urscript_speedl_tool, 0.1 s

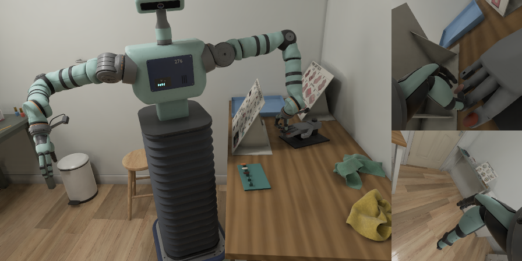R -524 453 767, 0 100 0, 27 0 -96, 81, tips 13 -10 103, 18 89 104, 3 90 105. L 384 612 1235, 0 100 0, 39 0 -92, 14, tips 14 -20 90, 14 -57 92, 6 -37 62. Base. Camera 676, -4 42 91, 100 8 0

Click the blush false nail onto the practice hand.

speedl(in_tool([0.005, 0.004, -0.001, 0.00, 0.00, 0.00]), a=5) # right
rq_move(0) # right
set_thumb([0.000, 0.000, 0.000]) # right
set_index([0.000, 0.000, 0.000]) # right
set_middle([0.000, 0.000, 0.000]) # right
speedl(in_tool([0.009, -0.002, -0.036, 0.00, 0.00, 0.00]), a=5) # left
rq_move(200) # left
set_thumb([0.000, 0.000, 0.000]) # left
set_index([0.000, 0.000, 0.000]) # left
set_middle([0.000, 0.000, 0.000]) # left
set_base([0.000, 0.000, 0.00])
